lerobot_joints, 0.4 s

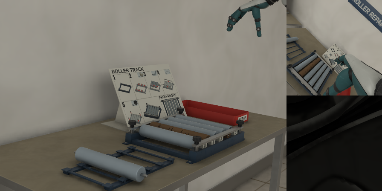R joints 51 54 125 63 -115 31, 431 -367 473, 12 0 -99, 99 0 12, 96, tips 15 -12 123, 21 106 124, 4 106 125, -13 107 122, -28 104 102. Torso joints 430. Base. Camera 43 1306 532, 42 -88 -19, -90 -44 5
{"j1.pos": 50.7, "j2.pos": 54.2, "j3.pos": 125.2, "j4.pos": 63.1, "j5.pos": -115.1, "j6.pos": 31.1, "grip.pos": 100, "thumb_x.pos": 14.9, "thumb_y.pos": -11.9, "thumb_z.pos": 123.1, "index_x.pos": 21.1, "index_y.pos": 105.6, "index_z.pos": 124.2, "middle_x.pos": 3.9, "middle_y.pos": 106.2, "middle_z.pos": 125.3, "ring_x.pos": -12.6, "ring_y.pos": 106.7, "ring_z.pos": 121.6, "little_x.pos": -28.2, "little_y.pos": 104.3, "little_z.pos": 102.2, "t1.pos": 429.7, "forward.pos": 0.0, "left.pos": 0.0, "turn_left.pos": 0.0}

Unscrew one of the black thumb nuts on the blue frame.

{"j1.pos": 50.4, "j2.pos": 54.8, "j3.pos": 125.0, "j4.pos": 63.6, "j5.pos": -114.4, "j6.pos": 31.2, "grip.pos": 100, "thumb_x.pos": 14.9, "thumb_y.pos": -11.9, "thumb_z.pos": 123.1, "index_x.pos": 21.1, "index_y.pos": 105.6, "index_z.pos": 124.2, "middle_x.pos": 3.9, "middle_y.pos": 106.2, "middle_z.pos": 125.3, "ring_x.pos": -12.6, "ring_y.pos": 106.7, "ring_z.pos": 121.6, "little_x.pos": -28.2, "little_y.pos": 104.3, "little_z.pos": 102.2, "t1.pos": 429.7, "forward.pos": -6.7, "left.pos": 27.2, "turn_left.pos": 1.0}
